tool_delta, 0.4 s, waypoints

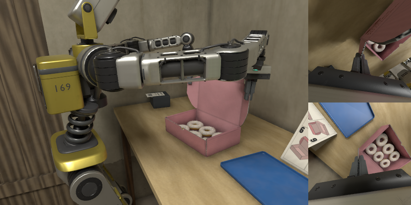R 343 259 782, -7 100 1, -100 -7 3, 2. L 171 260 1080, 5 99 -11, -50 -7 -86, 2. Base. Camera 477, -2 32 95, 100 5 0

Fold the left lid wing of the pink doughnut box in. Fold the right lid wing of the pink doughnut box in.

R498512499502499531498 L503512502504500468498 B500500500
